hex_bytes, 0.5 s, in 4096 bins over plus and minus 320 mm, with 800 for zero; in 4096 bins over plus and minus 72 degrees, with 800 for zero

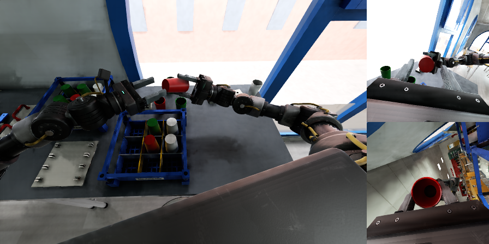R -20 346 424, -94 -34 -4, -32 91 -24, 56. L -90 307 365, 80 7 60, 60 0 -80, 67. Base. Head -17 54. Camera 1450, 0 81 58, 100 0 0

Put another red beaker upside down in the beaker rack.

80080080080080080094C7D17FB85E80081F7FA62F800800800800800
